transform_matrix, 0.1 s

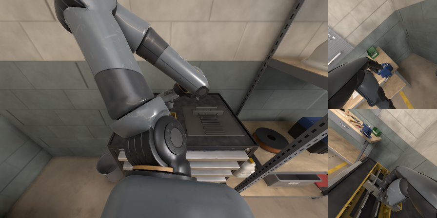R 102 -478 83, 12 1 -99, 99 9 12, 0, tips 16 39 123, 24 55 124, 6 54 124, -13 42 57. L 499 -41 337, 0 0 -100, -100 0 0, 96, tips 17 13 122, 29 -106 123, 6 -107 125, -18 -107 121. Head -85 39. Camera 59 -85 437, 7 -78 -63, -100 -9 0
right matrix: -0.086 0.989 0.118 0.102 0.996 0.086 0.010 -0.478 -0.001 0.119 -0.993 0.083; gripper: 0.000; thumb: 0.016 0.039 0.123; index: 0.024 0.055 0.124; middle: 0.006 0.054 0.124; ring: -0.013 0.042 0.057
left matrix: 0.000 -1.000 0.000 0.499 -1.000 0.000 0.000 -0.041 0.000 0.000 -1.000 0.337; gripper: 0.096; thumb: 0.017 0.013 0.122; index: 0.029 -0.106 0.123; middle: 0.006 -0.107 0.125; ring: -0.018 -0.107 0.121
head: -1.481 0.679

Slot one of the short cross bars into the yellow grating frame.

right matrix: -0.136 0.983 0.126 0.111 0.991 0.135 0.014 -0.476 -0.003 0.127 -0.992 0.075; thumb: 0.023 0.074 0.103; index: 0.023 0.037 0.116; middle: 0.006 0.036 0.113; ring: -0.013 0.041 0.057
left matrix: 0.001 -1.000 0.000 0.498 -1.000 -0.001 0.000 -0.042 0.000 0.000 -1.000 0.337
